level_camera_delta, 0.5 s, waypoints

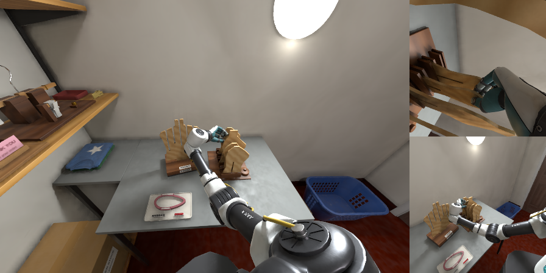R 121 503 621, 87 49 7, -8 0 100, 1, tips 15 38 125, 21 54 125, 4 54 125, -13 54 122, -27 50 109. Base. Head -33 36. Camera 696, 1 61 79, 100 -1 0

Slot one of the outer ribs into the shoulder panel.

R500430500500501500499t502519492i499490496m500496498r500496499l500500500 B500500500
